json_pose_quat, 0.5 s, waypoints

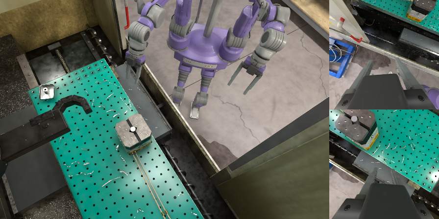R 483 -322 177, 35 -9 -93, -31 -95 -2, 40. L 456 153 262, 34 -19 -92, -31 -95 8, 66. Camera 1040 -86 1096, -43 -5 -90, -23 97 6
{"right": {"position": [0.483, -0.322, 0.177], "rotation": [0.019, 0.970, -0.156, 0.183], "gripper": 0.040}, "left": {"position": [0.456, 0.153, 0.262], "rotation": [0.071, 0.968, -0.149, 0.187], "gripper": 0.066}}

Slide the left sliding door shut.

{"right": {"position": [0.371, -0.355, 0.181], "rotation": [0.021, 0.970, -0.208, 0.125]}, "left": {"position": [0.536, 0.230, 0.209], "rotation": [0.101, 0.931, -0.215, 0.276], "gripper": 0.058}}
